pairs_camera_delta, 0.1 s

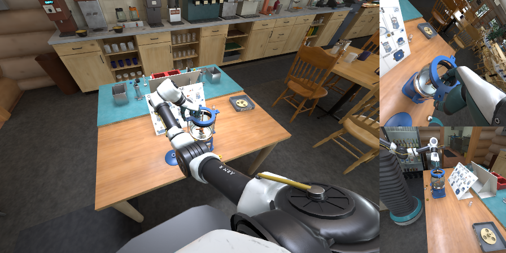R 2 -47 773, 0 73 68, 92 -26 28, 44, tips 15 18 124, 24 77 125, 6 76 125, -10 43 56, -22 42 51. Base. Head -25 48. Camera 839, 0 -67 -74

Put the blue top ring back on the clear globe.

position x=+1 y=+4 z=+4 rotation rx=+0.1 ry=+0.1 rz=-0.1 grip=-15 thumb thumb_x=+2 thumb_y=+32 thumb_z=-9 index index_x=-1 index_y=-16 index_z=-3 middle middle_x=-1 middle_y=-19 middle_z=-6 ring ring_x=+0 ring_y=+0 ring_z=+0 little little_x=+0 little_y=+0 little_z=+0 | base forward=+0 left=+0 turn_left=+0.0 | head pan=+0.1 tilt=+0.1
